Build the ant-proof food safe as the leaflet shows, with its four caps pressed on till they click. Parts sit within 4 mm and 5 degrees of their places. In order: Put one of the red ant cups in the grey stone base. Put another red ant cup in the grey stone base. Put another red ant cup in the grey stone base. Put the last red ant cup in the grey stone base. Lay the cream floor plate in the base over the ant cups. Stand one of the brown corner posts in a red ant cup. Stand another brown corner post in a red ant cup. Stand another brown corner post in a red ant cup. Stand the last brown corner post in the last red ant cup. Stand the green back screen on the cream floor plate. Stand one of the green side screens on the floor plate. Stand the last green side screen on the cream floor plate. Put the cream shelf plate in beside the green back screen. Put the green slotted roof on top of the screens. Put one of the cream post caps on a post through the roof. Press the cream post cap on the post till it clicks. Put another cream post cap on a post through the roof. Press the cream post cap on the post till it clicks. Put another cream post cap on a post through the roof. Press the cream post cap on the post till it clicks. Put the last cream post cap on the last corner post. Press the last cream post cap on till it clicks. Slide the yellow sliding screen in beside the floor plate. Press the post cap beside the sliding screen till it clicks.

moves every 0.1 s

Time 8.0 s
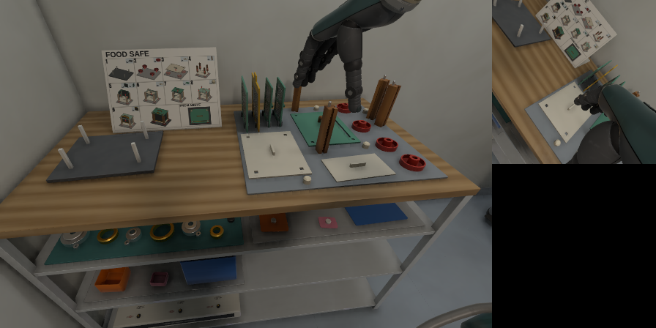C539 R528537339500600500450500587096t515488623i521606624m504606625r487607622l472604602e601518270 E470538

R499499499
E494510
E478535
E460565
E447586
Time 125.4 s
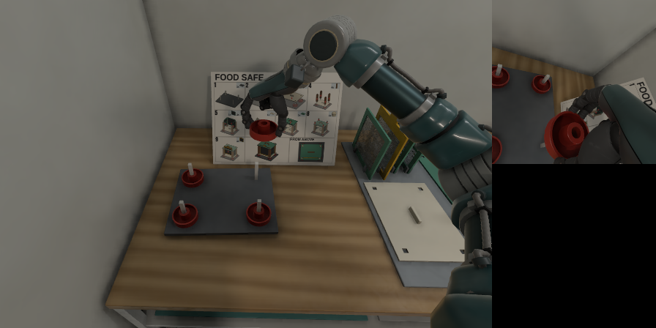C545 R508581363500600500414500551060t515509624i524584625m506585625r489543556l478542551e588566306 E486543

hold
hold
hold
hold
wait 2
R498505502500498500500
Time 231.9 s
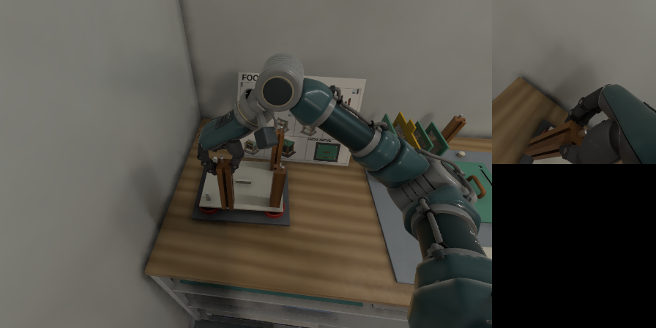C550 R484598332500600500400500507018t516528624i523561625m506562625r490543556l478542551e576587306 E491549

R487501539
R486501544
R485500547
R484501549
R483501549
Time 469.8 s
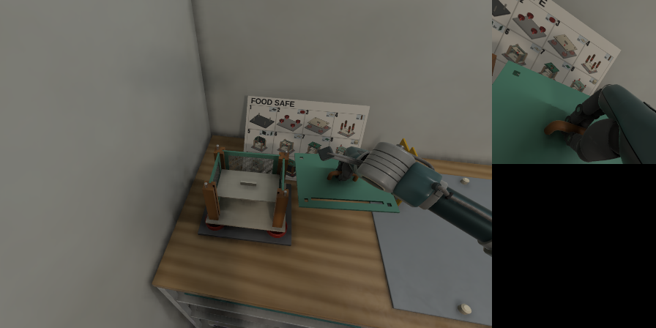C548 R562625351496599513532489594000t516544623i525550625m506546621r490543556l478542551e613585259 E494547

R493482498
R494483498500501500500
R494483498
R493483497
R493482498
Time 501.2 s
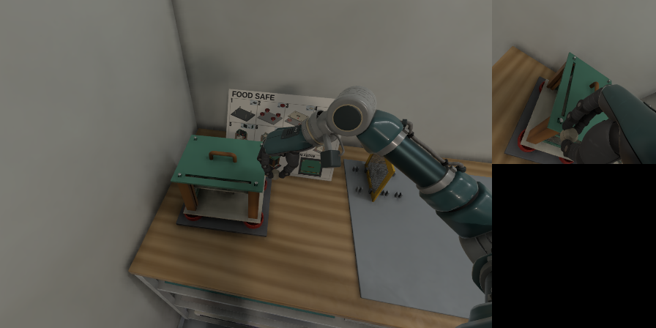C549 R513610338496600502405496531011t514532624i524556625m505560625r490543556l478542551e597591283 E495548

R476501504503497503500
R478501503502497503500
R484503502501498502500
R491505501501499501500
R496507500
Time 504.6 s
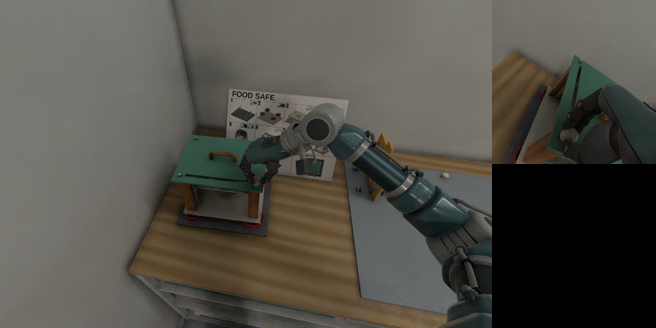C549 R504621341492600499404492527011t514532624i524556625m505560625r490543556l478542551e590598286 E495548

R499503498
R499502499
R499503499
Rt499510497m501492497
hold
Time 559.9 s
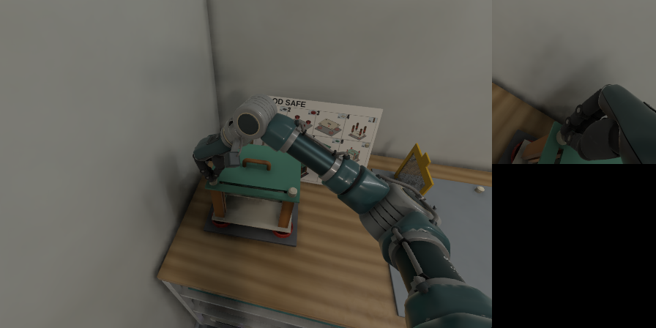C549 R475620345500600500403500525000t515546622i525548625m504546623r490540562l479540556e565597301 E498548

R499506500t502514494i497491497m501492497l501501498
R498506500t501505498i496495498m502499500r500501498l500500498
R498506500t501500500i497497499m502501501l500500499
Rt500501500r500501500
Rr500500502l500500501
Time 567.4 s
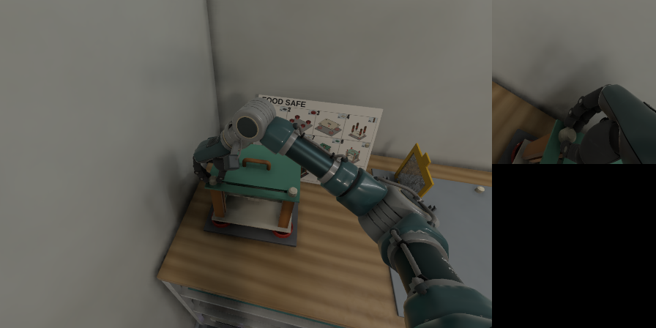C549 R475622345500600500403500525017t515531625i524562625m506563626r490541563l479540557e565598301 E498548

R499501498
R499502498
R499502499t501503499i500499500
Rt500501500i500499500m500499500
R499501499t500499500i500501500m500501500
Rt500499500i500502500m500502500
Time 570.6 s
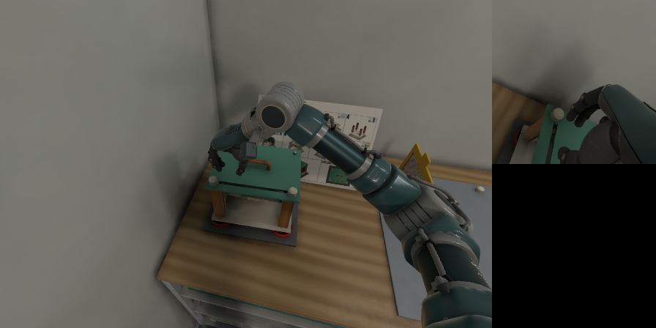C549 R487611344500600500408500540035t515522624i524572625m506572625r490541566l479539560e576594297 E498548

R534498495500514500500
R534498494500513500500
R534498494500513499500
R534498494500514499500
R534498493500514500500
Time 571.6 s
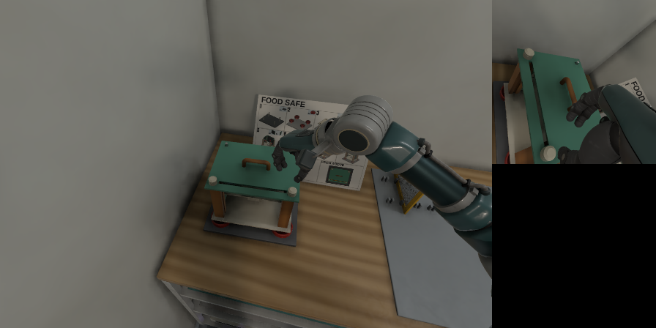C548 R525608339500600500440500580035t515522624i524572625m506572625r490541566l479539560e603589275 E498548

R535499493500513500500e524483471
R534498493500514500500
R533496494500514500500
R532497495500513500500
R532497495500513500500
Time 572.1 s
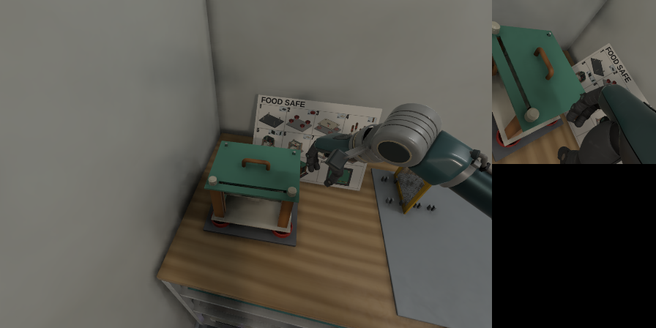C548 R543607336500600500461499592035t515522624i524572625m506572625r490541566l479539560e613581261 E498548

R530498494500512499500
R526498495500511499500
R520498497500509500500
R514499498500506500500
R508500498500504500500
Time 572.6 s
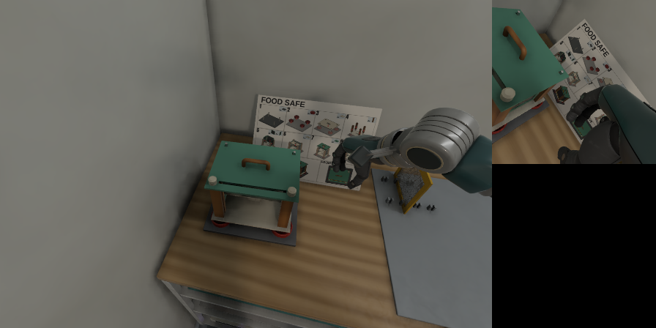C548 R555607335500600500477500597035t515522624i524572625m506572625r490541566l479539560e618573252 E498548

R503500498
hold
hold
hold
B500499500
B499496501
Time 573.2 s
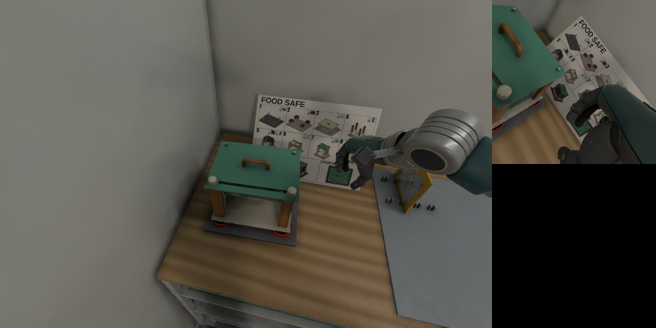C548 R556607334500600500479500598035t515522624i524572625m506572625r490541566l479539560e618572251 E498548

B497492501
B495487502
B494482503
B492478504
B491474505
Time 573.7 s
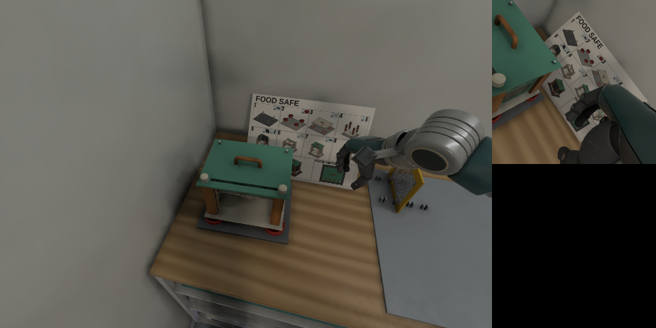C548 R557607334500600500479500598035t515522624i524572625m506572625r490541566l479539560e617572251 E498548

B489471505
B488467506
B487463506
B486460507
B485457507
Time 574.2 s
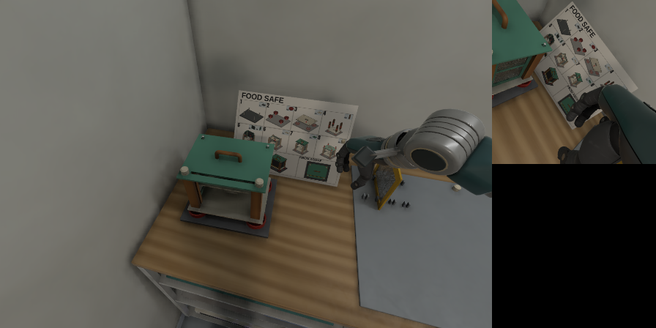C548 R557607334500600500479500598035t515522624i524572625m506572625r490541566l479539560e616572251 E498548

B484455508
B484452508
B483451509
B482449509
B481448509
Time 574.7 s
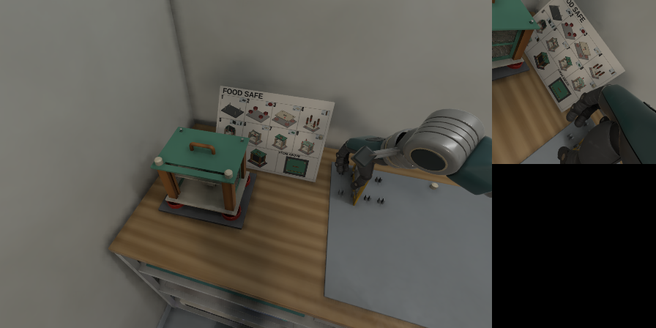C548 R557607334500600500479500598035t515522624i524572625m506572625r490541566l479539560e616572251 E498548

B481446509
B481446509
B482446510
B482446510
B482447509
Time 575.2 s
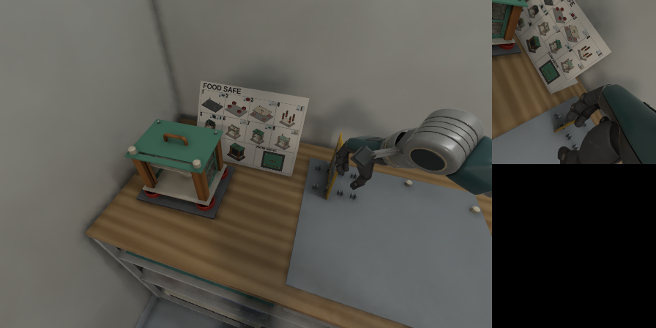C548 R556607334500600500479500598035t515522624i524572625m506572625r490541566l479539560e616572252 E498548

B481448509
B482450509
B483451509
B484453508
B484456507
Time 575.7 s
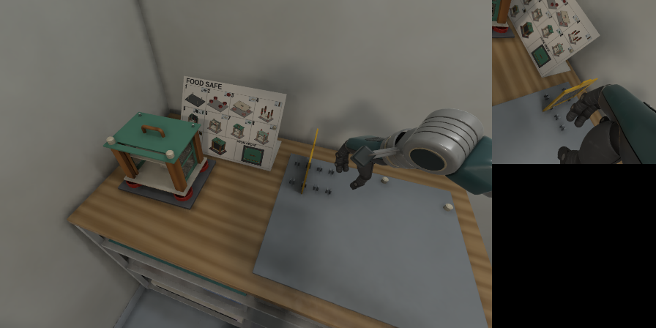C548 R556607334500600500479500598035t515522624i524572625m506572625r490541566l479539560e616572252 E498548

B485459507
B487462507
B488465506
B489468505
B490472505
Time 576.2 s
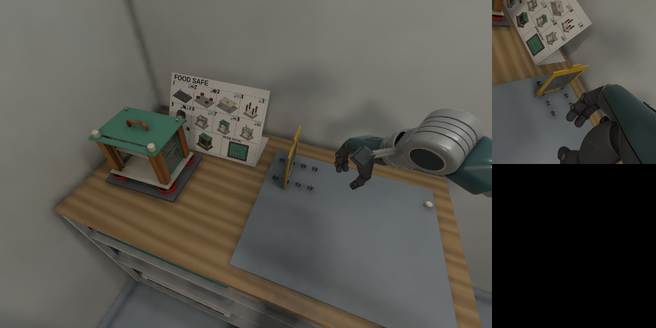C548 R556607334500600500479500598035t515522624i524572625m506572625r490541566l479539560e616572252 E498548

B492476505
B493481504
B495485502
B496490501
B498494501
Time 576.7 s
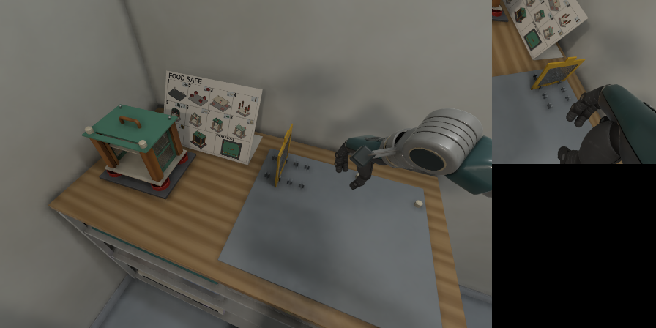C548 R556607334500600500479500598035t515522624i524572625m506572625r490541566l479539560e617572252 E498548

hold
hold
hold
hold
hold
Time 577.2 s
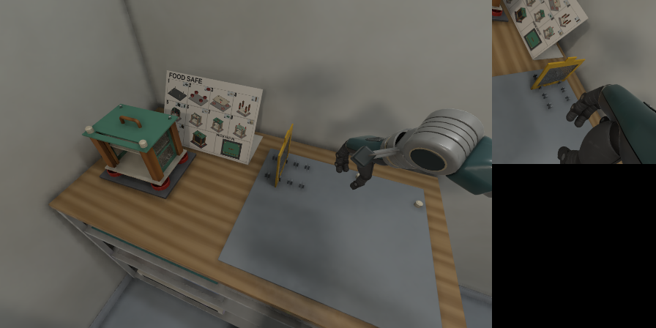C548 R556607334500600500479500598035t515522624i524572625m506572625r490541566l479539560e618572251 E498548

E495499
E474496
E444493
E418490
E412490
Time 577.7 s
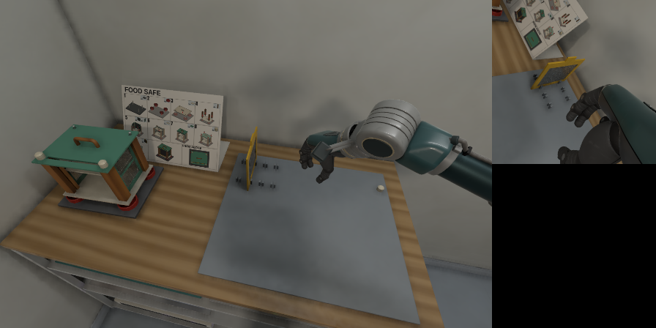C547 R532607344500600500458500591035t515522624i524572625m506572625r490541566l479539560e610573276 E485546

E431492
hold
hold
hold
hold
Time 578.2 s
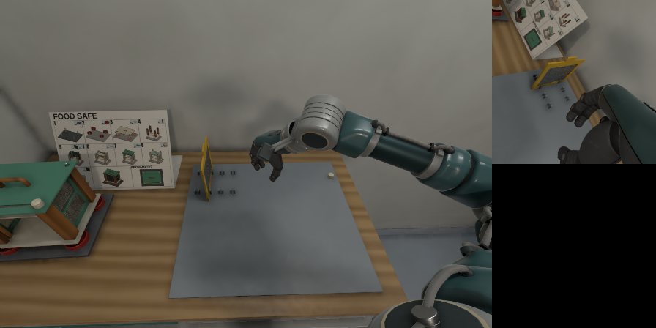C546 R509608349500600500442500581035t515522624i524572625m506572625r490541566l479539560e599573297 E474545

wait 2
R499500499
R501503504500501500500
R503507511500502500500
R506514520500504500500
R507519528500506500500
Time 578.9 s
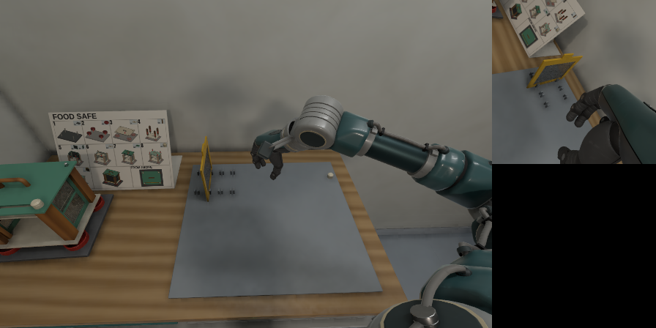C546 R511611354500600500444500583035t515522624i524572625m506572625r490541566l479539560e599575298 E474545

R509522533500507500500
R510524535501508500500
R512525535501508500500
R513526535501508500500
R512525535501508500500
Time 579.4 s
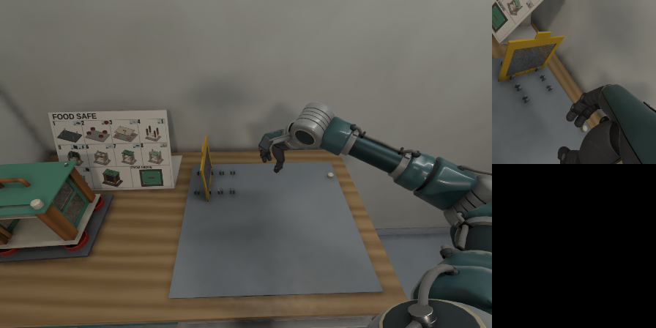C546 R517624372499600500455500589035t515522624i524572625m506572625r490541566l479539560e594582300 E474545

R510526535501508499500
R509526537500508500500
R510526538500508500500
R512526537501508500500
R513526535501508499500
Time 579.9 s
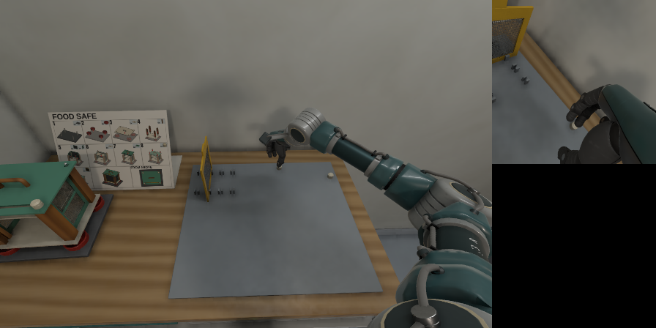C546 R523637391499600499468501595035t515522624i524572625m506572625r490541566l479539560e585591305 E474545

R514525536501508499500
R513524538501508500500
R512524539501508500500
R511524538501508500500
R509522534501507500500
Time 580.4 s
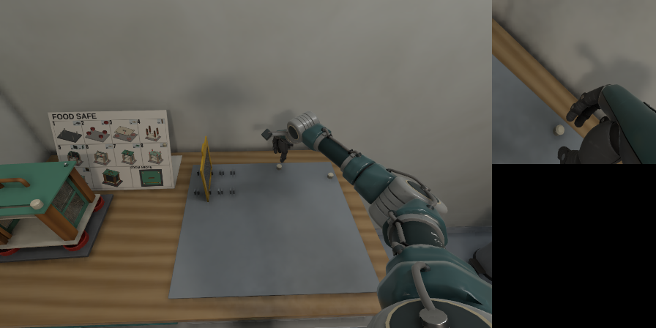C546 R529650409500600499480501598035t515522624i524572625m506572625r490541566l479539560e571597312 E474545

R507519529502506500500
R505514521502505499500
R504511514
R502511506501502500500
R500514500
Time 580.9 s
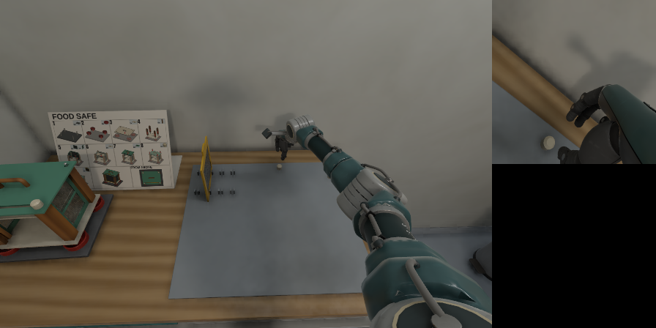C546 R533659421500600500488500599035t515522624i524572625m506572625r490541566l479539560e558597317 E474545

R500516497
R500516497
R500515498
R499515498
R499512498
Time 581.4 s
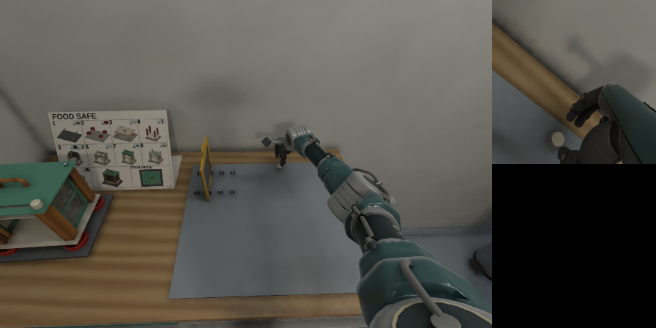C546 R533668421499600500489500599035t515522624i524572625m506572625r490541566l479539560e554600318 E474545

R499509497
R499504497
hold
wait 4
R500497497
hold
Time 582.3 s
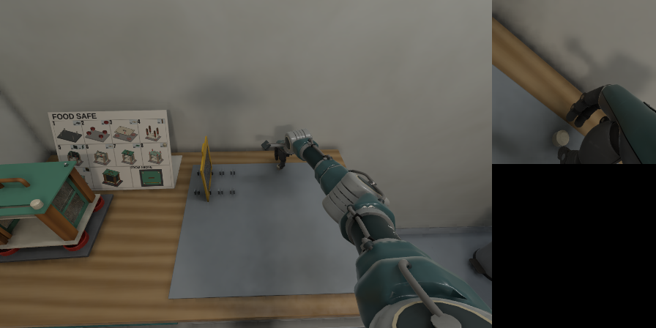C546 R533671421499600500489500599035t515522624i524572625m506572625r490541566l479539560e552600318 E474545

hold
R499498497
hold
hold
R499502497
R499505496
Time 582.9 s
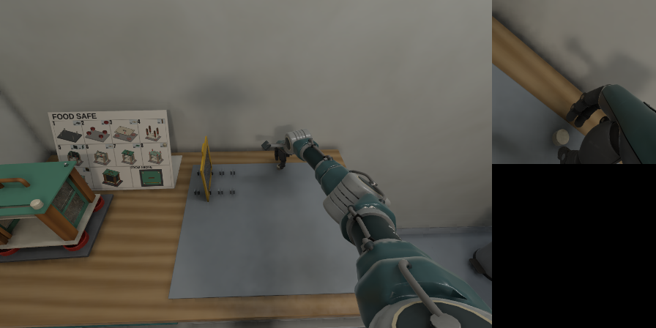C546 R533672421499600500489500599035t515522624i524572625m506572625r490541566l479539560e552600318 E474545

R498507496
R498508496
R498508496
R499507496
R500504497
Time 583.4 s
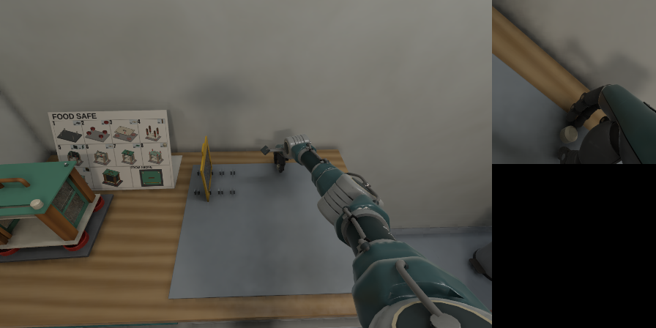C546 R532676420499600500489500599035t515522624i524572625m506572625r490541566l479539560e549602318 E474545

R499502498
hold
hold
hold
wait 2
R500498496
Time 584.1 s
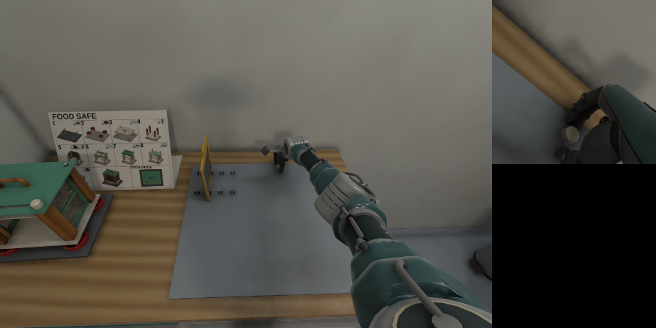C546 R532677420499600500489500599035t515522624i524572625m506572625r490541566l479539560e548601318 E474545

hold
hold
hold
Rt500503500i500498500m500497500
Rt500505500i500495500m500495500
Rm500495500
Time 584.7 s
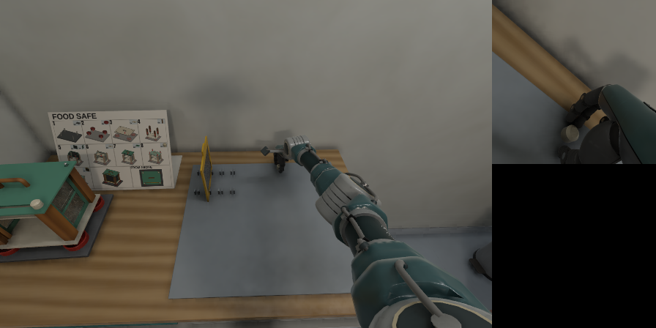C546 R532677420500600500489500599032t515523624i524571625m506570625r490541566l479539560e548602318 E474545

Rt500504500i500495500m500495500
Rt500504500i500495500m500495500
Rt500504500i500495500m500495500
Rt500504500i500495500m500495500
Rt500504500i500495500m500495500
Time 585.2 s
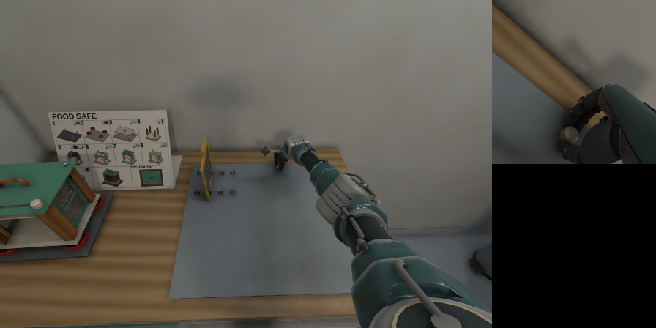C546 R532677420500600500489500599018t515530624i524563625m506563626r490541566l479539560e548602318 E474545

Rt500499500i500495500m500500499
Rt500504499i500499500m500498499r500500499
Rt501509498i499498499m500496498r500500497l500500498
Rl500500497
Rt500508498i499497499r500500497
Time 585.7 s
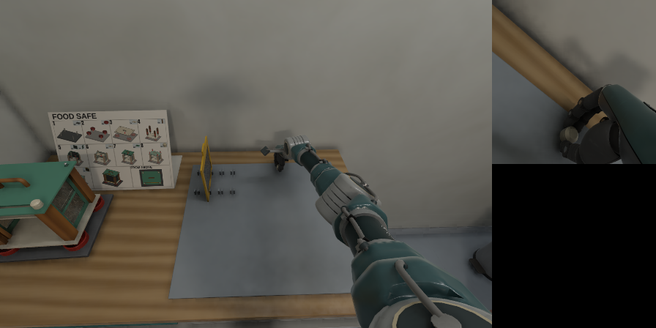C546 R532677420499600500489500599016t515530625i524561626m507561625r490541564l479539558e548602318 E474545

Rr500500497l500500497
R499496497r500500497
R499494497m499495499r500500497l500501498
R500491497i500496499l500501498
R500489497r500501498
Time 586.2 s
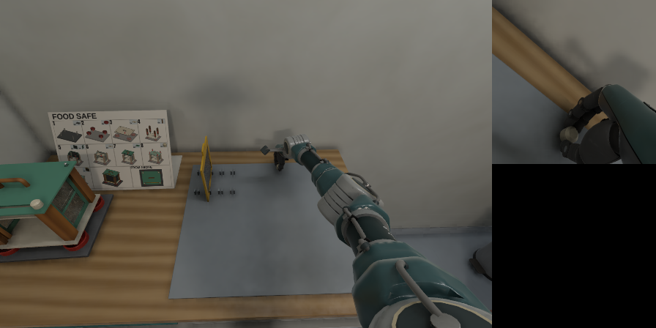C546 R532675420499600500489500599015t515531624i524561626m506561626r490541560l479540554e550602318 E474545

R500486497t500508498l500501499
R500485496m500495498r499501498l500501499
R500486496l500501499
R499487497r500501499l500501499
R498489498r500501499
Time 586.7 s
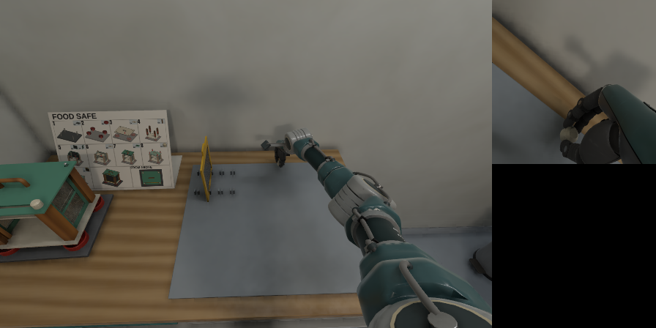C546 R532670420500600500489500599014t515531624i524559625m506561626r490542558l478541552e555601317 E474545

R499492498
R500495498
hold
hold
hold
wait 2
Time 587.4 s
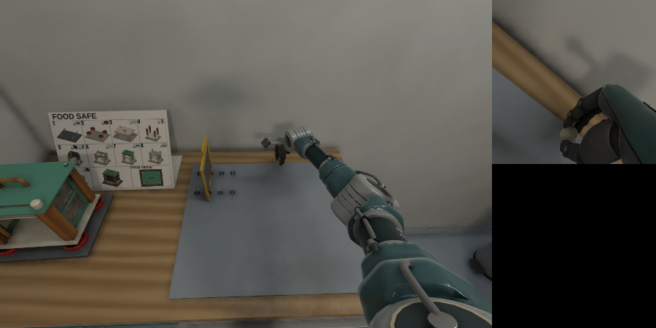C546 R532667420500600500489500599014t515531624i524559625m506561626r490542557l478542552e556601317 E474545

R499499499
hold
hold
hold
R499498491500498499500e508499498
